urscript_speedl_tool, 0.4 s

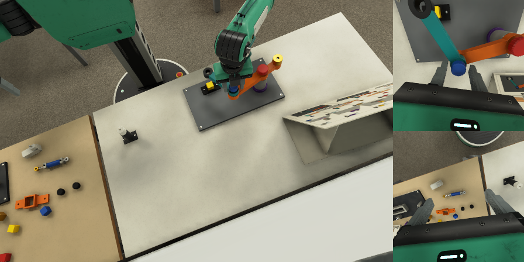R -699 571 350, 0 100 0, 97 0 23, 110. L 21 737 422, 2 100 -1, 99 -2 13, 45. Camera 891, -13 93 34, 99 14 0

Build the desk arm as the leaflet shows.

speedl(in_tool([0.000, 0.000, 0.000, 0.00, 0.00, 0.00]), a=5) # right
rq_move(0) # right
speedl(in_tool([0.000, 0.000, 0.000, -0.01, -0.01, -0.01]), a=5) # left
rq_move(160) # left
